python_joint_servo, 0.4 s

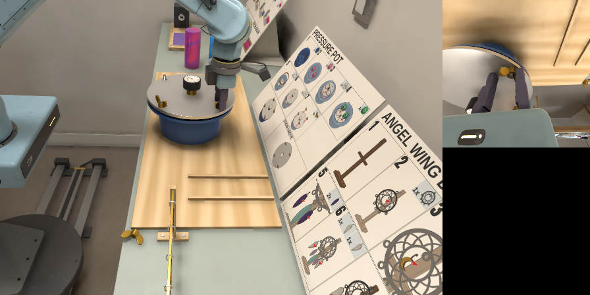R joints -3 42 -8 79 -13 70 144, 658 -24 135, 0 0 -100, 16 -99 0, 32. Torso joints 447. Base. Camera 565 -737 549, 11 79 -60, 99 -8 8
arm.servo_j([-0.044, 0.730, -0.145, 1.372, -0.228, 1.227, 2.520])
arm.gripper.move(0.032)
torso.move(0.447)
base.move(0.000, 0.000, 0.000)

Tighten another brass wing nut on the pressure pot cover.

arm.servo_j([-0.030, 0.705, -0.131, 1.361, -0.255, 1.264, 2.437])
arm.gripper.move(0.054)
